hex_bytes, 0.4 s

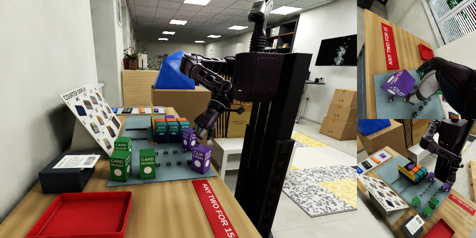R 100 261 567, -15 98 13, -63 1 -78, 43, tips 13 1 105, 13 77 105, 5 37 62, -8 34 55, -18 33 50. Base. Camera 386, 1 30 95, 100 -4 0

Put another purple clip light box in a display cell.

81D8127F880080080077D800800800800800800800800800800800800800800800800800800
